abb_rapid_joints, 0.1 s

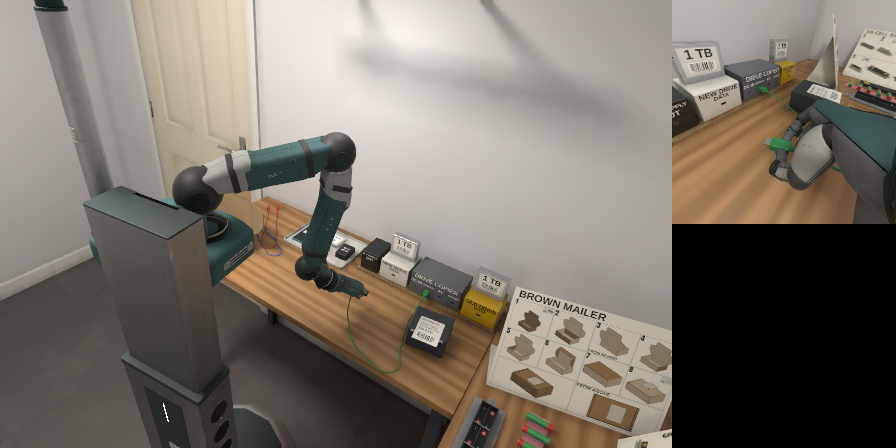R joints 46 71 125 -64 47, 390 -286 88, 54 8 -84, 15 -99 0, 5, tips 18 33 106, 18 60 108, 7 45 63. Torso joints 868. Base. Camera -563 -652 1005, 76 36 -54, 46 -89 6
MoveAbsJ [45.5,71.2,125.1,-64.3,47.5], vmax, fine, tool0;
g_MoveTo 5.0;
Set_thumb [17.6,32.5,106.4];
Set_index [18.0,60.3,108.0];
Set_middle [6.6,44.8,62.9];
Set_torso [867.8];
Set_base [0.0,0.0,0.0];

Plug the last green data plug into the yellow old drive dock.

MoveAbsJ [50.6,68.8,120.0,-56.8,46.6], vmax, fine, tool0;
g_MoveTo 0.0;
Set_thumb [17.8,39.5,102.4];
Set_index [20.1,52.2,104.0];
Set_middle [6.6,44.6,63.5];
Set_base [-0.1,0.0,0.0];
